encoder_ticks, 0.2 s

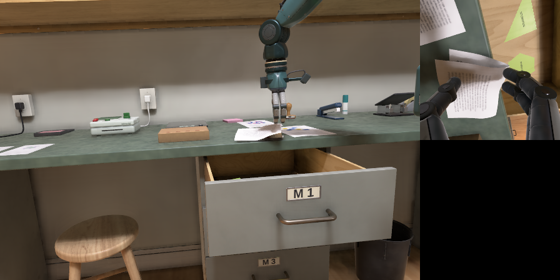R joints -5 -38 50 78 -4 53 -123, 502 276 253, 3 -5 -100, -98 19 -4, 49, tips 0 -42 122, 10 22 124, -10 21 123. Torso joints 656. Camera -228 532 336, 98 -8 -18, -9 -99 -5
1996,1610,2612,2935,2001,2649,645,49,0,-42,122,10,22,124,-10,21,123,656

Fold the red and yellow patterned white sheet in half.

1928,1685,2687,2803,2020,2726,665,50,0,-43,122,10,22,123,-10,21,123,656
